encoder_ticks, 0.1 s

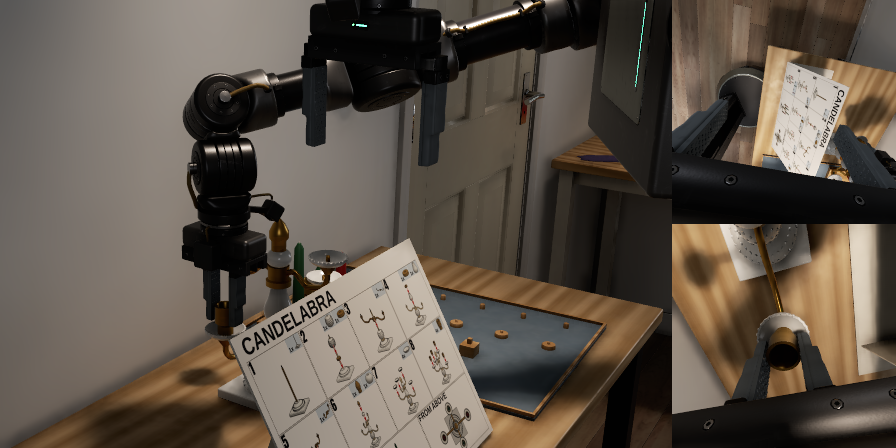R joints 70 -7 -68 25 -81 -30 55, 619 -55 976, 0 0 -100, -87 49 0, 29. L joints 139 42 -121 126 -73 30 -130, 420 296 1307, 0 0 -100, 87 -50 0, 110. Torso joints 929. Camera 399 1166 1507, 5 -95 -31, -100 -7 3
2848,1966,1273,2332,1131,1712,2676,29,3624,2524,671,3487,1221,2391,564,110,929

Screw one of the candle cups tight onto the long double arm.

2831,1977,1334,2353,1117,1650,2953,18,3626,2523,673,3490,1222,2392,569,110,929
